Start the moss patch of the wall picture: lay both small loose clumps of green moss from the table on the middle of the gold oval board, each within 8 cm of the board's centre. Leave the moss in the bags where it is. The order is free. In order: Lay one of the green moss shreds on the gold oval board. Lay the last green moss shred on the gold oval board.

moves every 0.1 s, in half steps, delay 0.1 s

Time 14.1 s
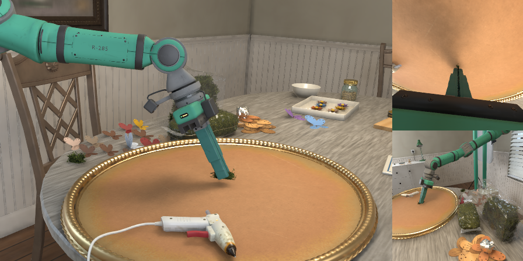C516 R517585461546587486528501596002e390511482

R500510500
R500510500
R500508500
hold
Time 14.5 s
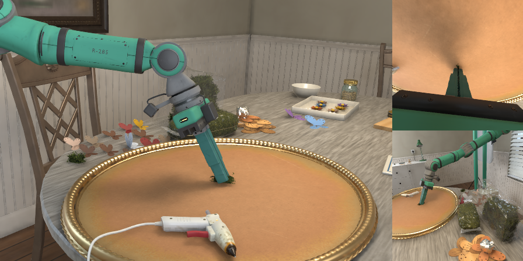C516 R517587461547587486528501596002e390512483

R500500500
hold
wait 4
R500500500500500500540
R500500500500500500540
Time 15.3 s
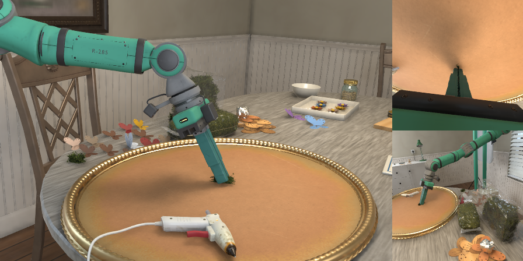C516 R517587461546587486528501596032e390512483

R501500502500500500537
hold
R500500500
hold
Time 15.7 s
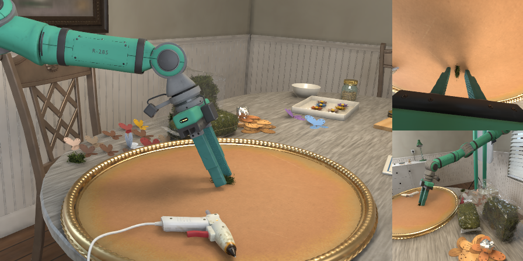C516 R517587461546587486528501596054e390512483

hold
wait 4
R498496501500500500497
R496492501
R491486502500500500497
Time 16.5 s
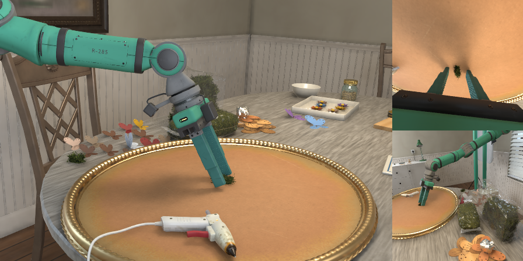C516 R516586461546587486528501596051e389512482

R486480505
R480472507
R472466509500502500500
R463464510501502502500
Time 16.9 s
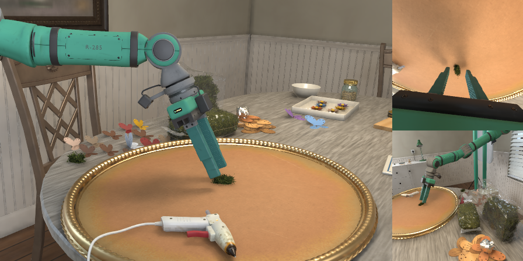C516 R512580463547587485529501596048e383515474

R458464514501502502500
R449464518501502502500
R440464519501502502500e456518458
R434464521502504503500
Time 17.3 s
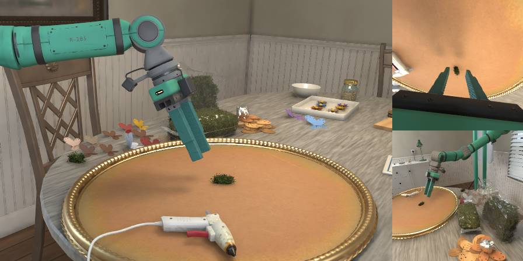C516 R499571467546587484531501595048e374520465

R429466525502504503500
R421472528502504503500
R416476527501504504500e454524472
R414480528501504504500
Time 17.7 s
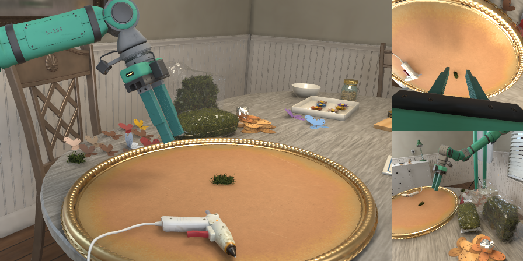C516 R484566472544588484533501594048e363526459

R413482530502506506500
R411488531502506506500e458528486
R411492531501506504500
R411498531501506504500
